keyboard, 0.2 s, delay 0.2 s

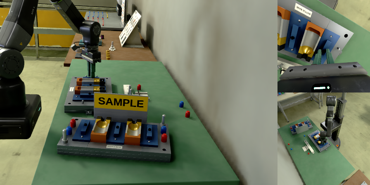R -206 481 1406, 1 100 0, -61 1 79, 16. Base. Camera 1412, 2 37 93, 100 -6 0

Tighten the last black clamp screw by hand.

> e3 x16
